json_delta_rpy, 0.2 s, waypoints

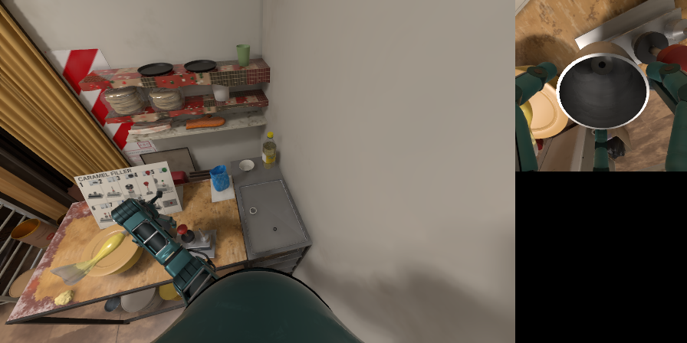R 403 412 1059, 0 0 -100, -76 -65 0, 116, tips 0 -66 153, 58 33 153, -57 33 153. Base. Head 0 48. Camera 109 0 1733, 67 0 -74, 0 -100 0

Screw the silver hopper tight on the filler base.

{"arm": {"position": {"x": -0.6, "y": -0.4, "z": -0.8}, "rotation": {"roll": 0.0, "pitch": 0.3, "yaw": -9.2}, "grip": 0.62, "thumb": {"thumb_x": 0.0, "thumb_y": 9.4, "thumb_z": 0.0}, "index": {"index_x": -6.7, "index_y": -4.1, "index_z": 0.0}, "middle": {"middle_x": 9.8, "middle_y": -5.6, "middle_z": 0.0}}, "base": {"forward": -0.1, "left": 0.0, "turn_left": 0.0}}
